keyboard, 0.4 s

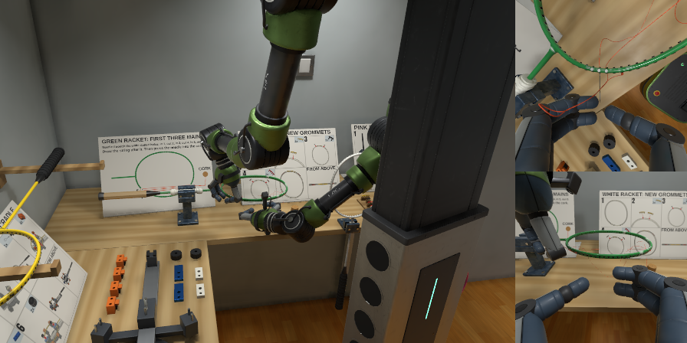R 21 650 1121, -19 24 95, 97 -10 22, 29, tips 0 -23 130, 12 22 131, -12 22 131. L -96 654 1172, -12 97 18, 81 21 -55, 8, tips 0 13 129, 12 -12 131, -12 -12 131. Base. Camera 1561, 1 42 91, 100 -3 0

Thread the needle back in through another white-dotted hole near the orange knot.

L> d4 f1 w14
